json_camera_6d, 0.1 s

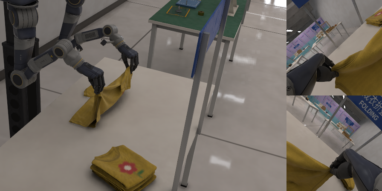R -199 -27 1684, 15 89 43, 96 -3 -27, 0, tips 13 39 125, 21 50 125, 4 49 126, -12 47 122, -28 49 109. L -68 -133 2006, 10 93 37, -84 -12 54, 0, tips 17 -42 126, 23 -54 127, 3 -46 124, -13 -47 122, -27 -49 109. Base. Camera 1051, 11 -86 -50
{"right": {"position": [-0.199, -0.027, 1.684], "rotation": [0.224, -0.459, 0.860, 0.963, -0.032, -0.268], "gripper": 0.000, "thumb": [0.013, 0.039, 0.125], "index": [0.021, 0.050, 0.125], "middle": [0.004, 0.049, 0.126], "ring": [-0.012, 0.047, 0.122], "little": [-0.028, 0.049, 0.109]}, "left": {"position": [-0.068, -0.133, 2.006], "rotation": [-0.541, 0.357, -0.761, -0.835, -0.124, 0.536], "gripper": 0.000, "thumb": [0.017, -0.042, 0.126], "index": [0.023, -0.054, 0.127], "middle": [0.003, -0.046, 0.124], "ring": [-0.013, -0.047, 0.122], "little": [-0.027, -0.049, 0.109]}, "base": [0.000, 0.000, 0.000]}

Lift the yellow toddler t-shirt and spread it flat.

{"right": {"position": [-0.187, -0.013, 1.688], "rotation": [0.232, -0.458, 0.858, 0.966, 0.005, -0.259], "gripper": 0.000, "thumb": [0.019, 0.073, 0.108], "index": [0.019, 0.030, 0.116], "middle": [0.005, 0.038, 0.120], "ring": [-0.012, 0.046, 0.122], "little": [-0.028, 0.050, 0.109]}, "left": {"position": [-0.061, -0.126, 2.009], "rotation": [-0.526, 0.360, -0.771, -0.848, -0.151, 0.508], "gripper": 0.000, "thumb": [0.019, -0.076, 0.108], "index": [0.019, -0.033, 0.117], "middle": [0.005, -0.039, 0.120], "ring": [-0.012, -0.047, 0.122], "little": [-0.027, -0.049, 0.109]}, "base": [0.000, 0.000, 0.000]}
